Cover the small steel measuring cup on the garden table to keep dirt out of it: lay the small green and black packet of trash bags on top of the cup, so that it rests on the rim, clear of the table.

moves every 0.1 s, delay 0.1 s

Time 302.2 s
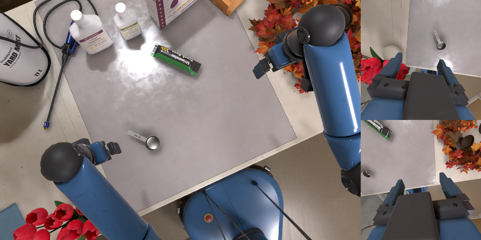C585 R561671301500600500592500540094e595636232 L443683242500600500591500540094e490639179

hold
R496498501501498501500 L499492500502500501500
R489494504503496502500 L497481499504499504500
R479490507506493504500 L494468498507499507500
R472487510508489506500 L492457496511499509500
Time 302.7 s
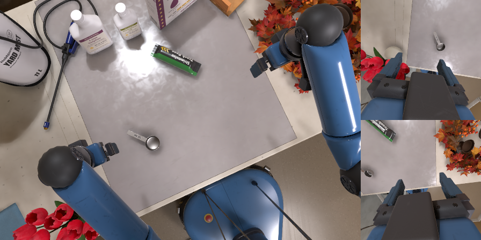C585 R556669303497600504589501546094e593635233 L441675242494600506591503541094e491641178

R467485512508488506500 L491450495512498510500
R465485513509488507500 L490449495512498510500
R464484514509487507500 L490448497512498510500
R466484514509487507500 L491447498512498510500
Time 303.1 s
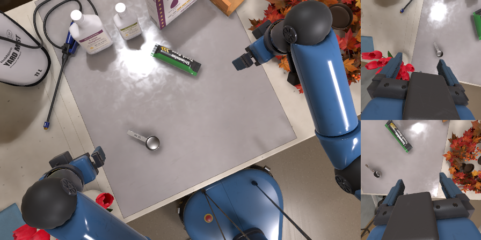C585 R541662309485598516578502562094e588632235 L437652240479594525589508545094e492642175

R466483514509487507500 L491446499512498510500
R465484513509487507500 L491446499513498511500
R465484512510488507500 L492449498512498510500
R465485511509488507500 L492455496510498508500
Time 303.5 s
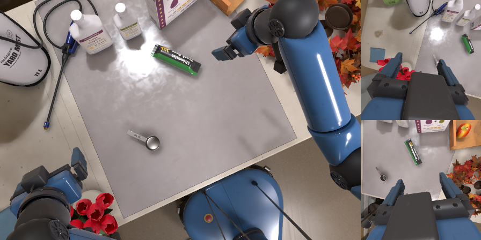C585 R526655315471592525564500577094e584628237 L433628239464584541586513550094e489640176

R465484511509487507500 L493465497508499507500
R466485510509487507500 L495477498505499505500
R469486510509489507500 L497487499503499503500
R473487509507490506500 L499495500501500501500
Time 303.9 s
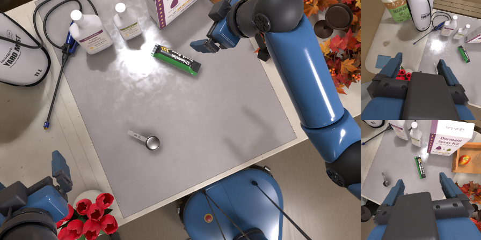C585 R510649320457585530549494587094e579624240 L431617238457577547584515552094e486639177

R480490506505493504500
R486493505503496502500
R492496502
R497498500501500501500
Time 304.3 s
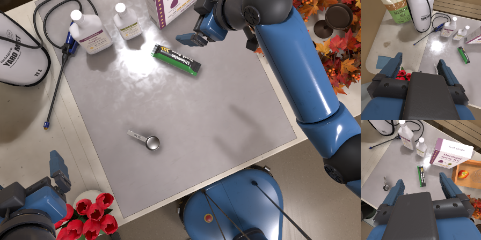C585 R504646322452582530542491590094e577620242 L431617238457577547584515552094e486639178

hold
R501500500
hold
hold
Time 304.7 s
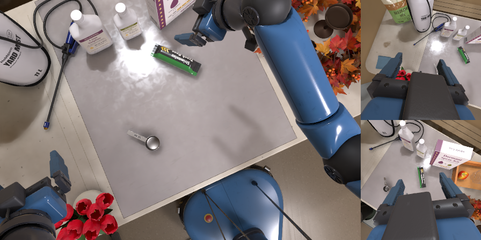C585 R504646322451582531543491590094e577620242 L431617238457577547584515552094e486639178

hold
R500502500 L500502500
R500506500e500506501 L500506500e500506500
R500510499e500511501 L500510500e499511501
R500513500e500515501 L500513500e499515501
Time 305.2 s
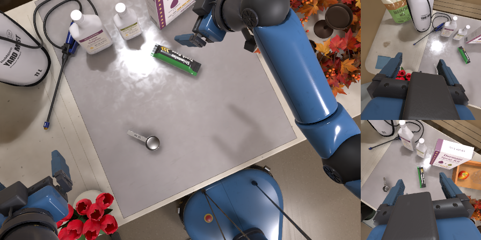C585 R504649322451582531543491590094e577623242 L431620238457577547584515552094e486641177

R500517500e500517501 L500517500e499518500
R500521500e500520500 L500521500e501521499
R500524500e501521500 L500524500e502522498
R500524499e501521500 L500524499e502522497
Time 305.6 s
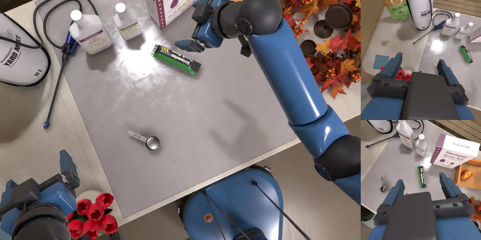C585 R503658322451582531543491590094e577632241 L431629238457577547584515552094e487650177

R501521499e500520500 L501521499e501521499
R500519500e500519500 L501519500e500520500
R500519500e500519501 L500519500e500519500
R500519500e500519500 L500519500e500520500
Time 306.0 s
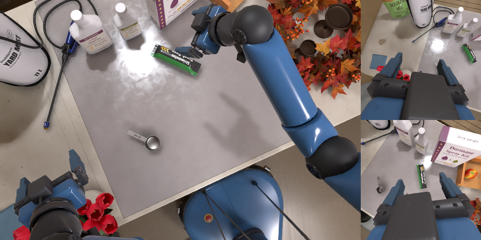C585 R503667322451582531543491590094e577640241 L431639238457577547584515552094e487659177

R500519499e500520500 L500519500e499520500
R500519499e500520500 L500519500e500520500
R501519500e500519501 L500519499e500520500
R501518500e500519501 L500518499e499520500
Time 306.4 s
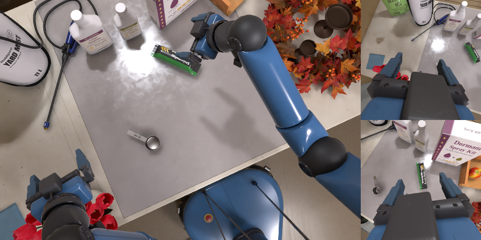C585 R503676322451582531543491590094e577649241 L431648238457577547584515552094e487668177

R500519500e500519501 L500519500e500520500
R500520500e500519500 L501520500e500520500
R500519500e500519500 L501519500e500520500
R500518499e500519500 L500518500e499519500
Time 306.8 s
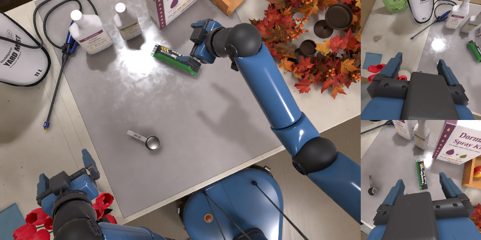C585 R503685322451582531543491590094e577658241 L431656238457577547584515552094e487677177

R500518499e500519500 L500518500e499519500
R500520500e500519500 L500520499e500520499
R500519500e500519501 L500519499e500520500
R500518500e500519501 L500518500e499519501
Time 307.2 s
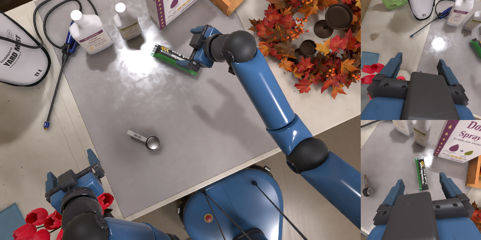C585 R503694322451582531543491590094e577667241 L431665238457577547584515552094e487686176

R500518500e500519501 L500518500e500519501
R501520500e500520500 L500520500e500520500
R501520500e500520500 L500520500e500520500
R500519499e500519500 L501519500e500520500
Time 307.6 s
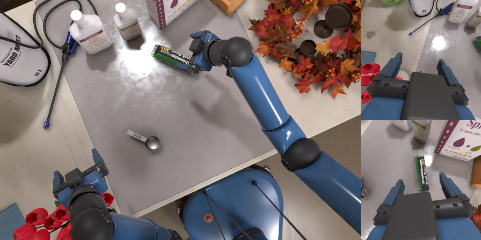C585 R504702322451582531543491590094e577676241 L431674238457577547584515552094e487694177

R500517499e500519501 L501518500e500519500
R500518500e500519501 L500518499e500519500
R500520500e500519501 L500519499e500520500
R500519500e500519500 L500519500e500520500
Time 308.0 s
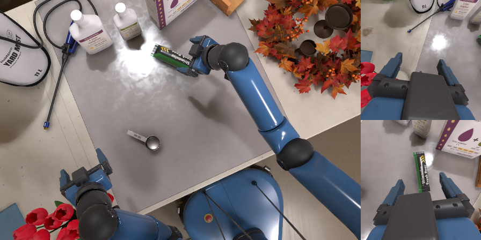C585 R503711322451582531543491590094e577684241 L431682238457577547584515552094e487703177

R500518500e500519500 L500519500e500519500
R500517500e500519501 L500518500e499519501
R500515500e499519501 L500515500e497518503
R500511500e499516501 L500511500e497514503
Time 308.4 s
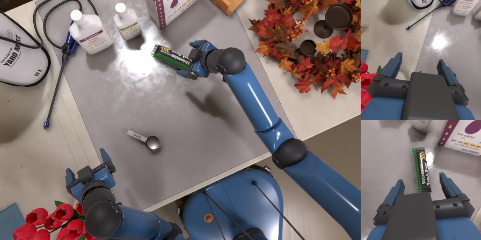C585 R503719322451582531543491590094e577693242 L431690238457577547584515552094e486711177

R500507500e500509501 L500507500e499509501
Le500504500
R501501499
L501500499
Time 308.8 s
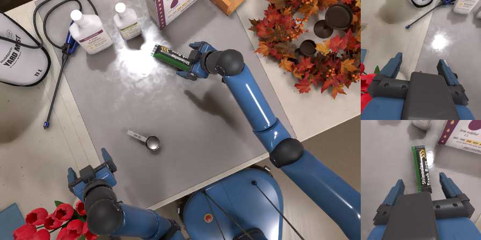C585 R503720322451582531543491590094e577695242 L431692238457577547584515552094e486714178

hold
hold
R496509503
R492519507500501500500
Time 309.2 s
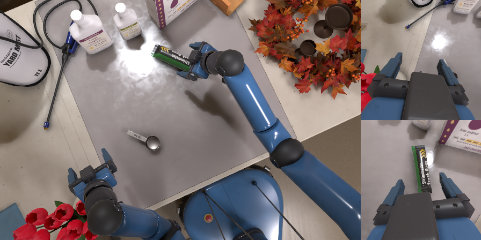C585 R503722323451582531543491590094e577695242 L431692238457577547584515552094e486714178

R488526510499502500500
R485531511499503500500
R486527510
R488521508
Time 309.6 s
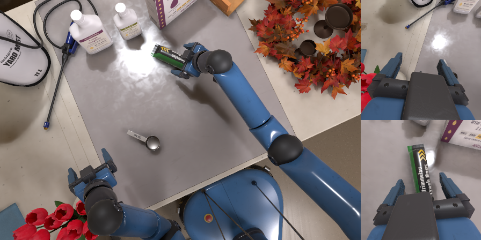C585 R497734327452582532545492589094e573689245 L431692238457577547584515552094e486714178

R492514506501500500500
R495508504
R498503502
hold
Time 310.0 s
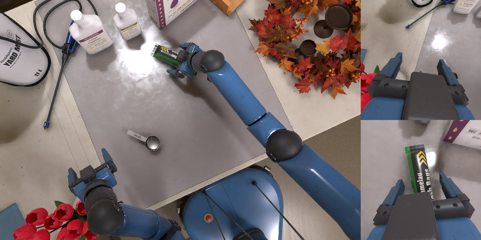C585 R494739329452582532545492589094e571684247 L431692238457577547584515552094e486714178

hold
R500500500
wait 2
R500500500500500500460
R500500500500500500460
R501499500500500500460
hold
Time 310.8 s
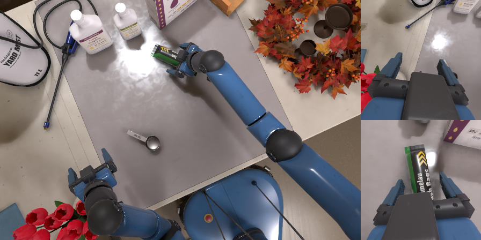C585 R494739329452582532545492589094e571684247 L431692238457577547584515552094e486714178

hold
R500500500500500500460
R500500500500500500460
R500500500500500500460
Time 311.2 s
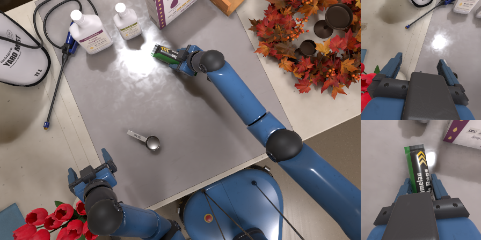C585 R494739330452582532545492589050e571684247 L431692238457577547584515552094e486714178

R500500499500500500490
R500500499500500500490
R500498500500500500490
R500489499
R499477497500499500500
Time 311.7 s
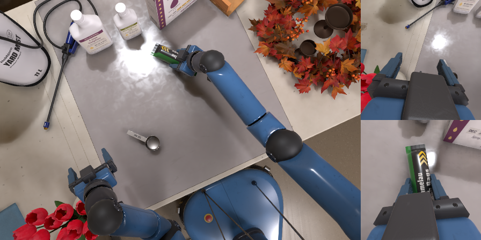C585 R494739329453582532545492589050e571685247 L431692238457577547584515552094e486714178

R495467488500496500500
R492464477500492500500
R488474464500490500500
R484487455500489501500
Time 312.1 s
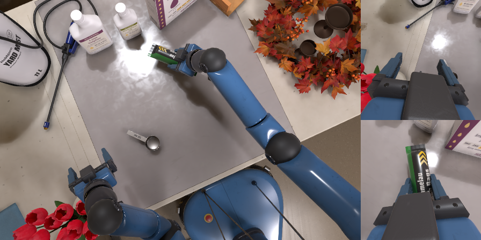C585 R492725322450582528538491592050e571689243 L431692238457577547584515552094e486714178

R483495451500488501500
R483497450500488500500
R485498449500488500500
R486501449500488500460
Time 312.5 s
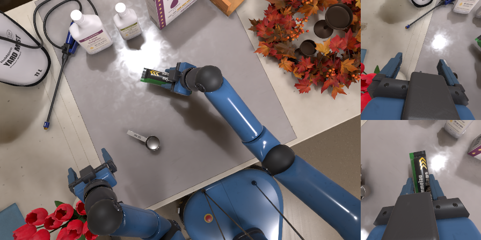C585 R485723301446582519521491597040e570698233 L431692238457577547584515552094e486714178

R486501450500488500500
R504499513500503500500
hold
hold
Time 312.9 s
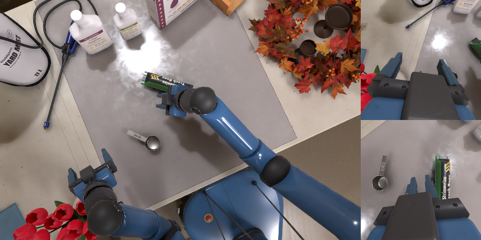C585 R483722295445582518517490598010e570698232 L431692237457577548584515552094e486714178

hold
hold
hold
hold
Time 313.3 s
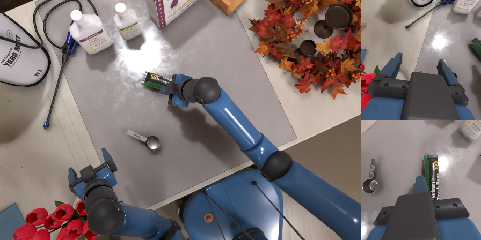C585 R483722296445582517517491598000e570699232 L431692238457577547584515552094e486714178

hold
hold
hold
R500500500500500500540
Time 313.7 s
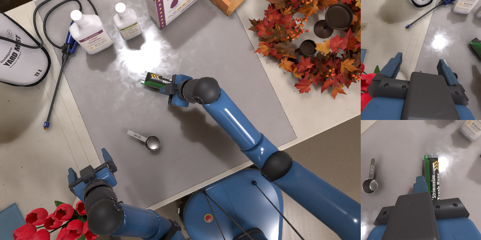C585 R483722296445582517518491598000e570699232 L431692238457577547584515552094e486714178

R500500500500500500540
R500500500500500500540
R500499500500500500540
R500499500500500500540
R500499500500500500540
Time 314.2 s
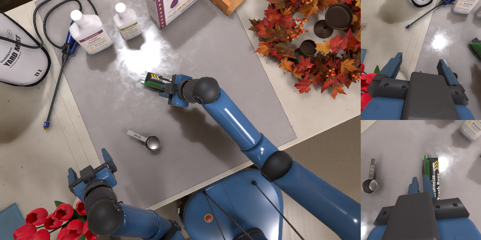C585 R483722296445582517517491598031e570698232 L431692238457577547584515552094e486714178

R501500500500500500540
R501500499500500500540
R500500499500500500527
hold
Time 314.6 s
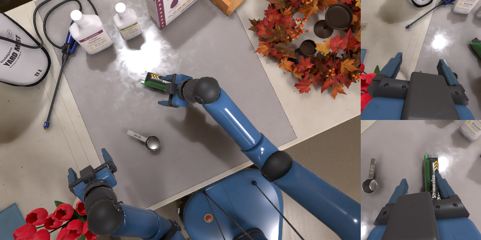C585 R484723296445582517518491598088e570699232 L431692238457577547584515552094e486714178

R501500501
R507501505498502499500
R514504510496505498500
R516510516495507497500
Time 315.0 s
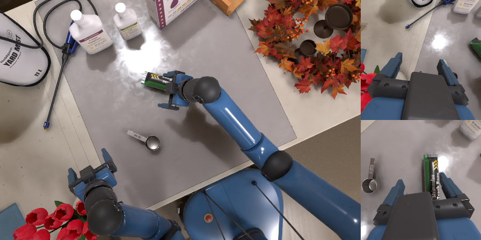C585 R485723297446583517520493598094e571698233 L431692238457577547584515552094e486714178

R515517519493508496500
R504524515495506497500
R491528509497504498500
R487525504
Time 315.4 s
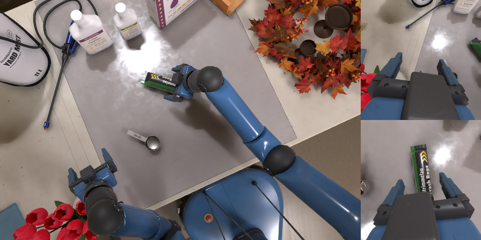C585 R489732304452586515529500596094e570694237 L431692238457577547584515552094e486714178

R489519502
R493513501
R495508501
hold
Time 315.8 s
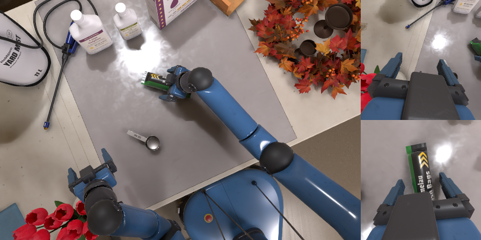C585 R485740305453587514530500595094e567691239 L431692238457577547584515552094e486714178

R499500500
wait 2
R500500500500500500460
R500500500500500500460
R500499500500500500460
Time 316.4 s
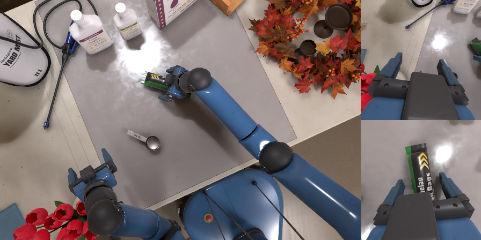C585 R484741305452587515530500595094e567690239 L431692238457577547584515552094e486714178

R500499500500500500460
R500499500500500500460
R501500500500500500460
R501500500500500500460
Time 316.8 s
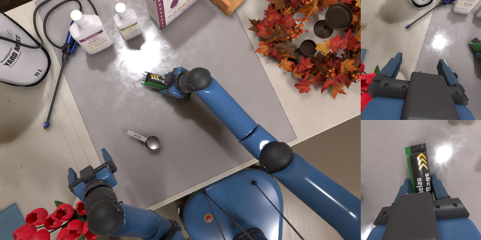C585 R484740306452587515530500595054e567690239 L431692238457577547584515552094e486714178

R500500500500500500460
R500499500500500500460
hold
R500498499
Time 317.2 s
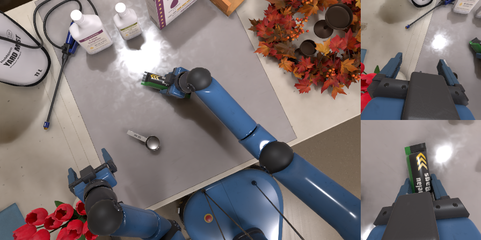C585 R484741306453587515530500595052e567690239 L431692238457577547584515552094e486714178

R500489499
R499478498
R496468490501494500490
R492463479501488500490
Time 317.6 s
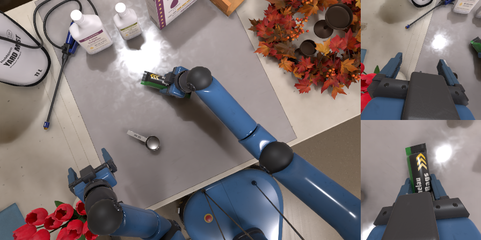C585 R484734305453587514529500596050e567690238 L431692238457577547584515552094e486714178

R488473467500484500490
R485486458500483500500
R484494454500482501500
R485497454500482501500
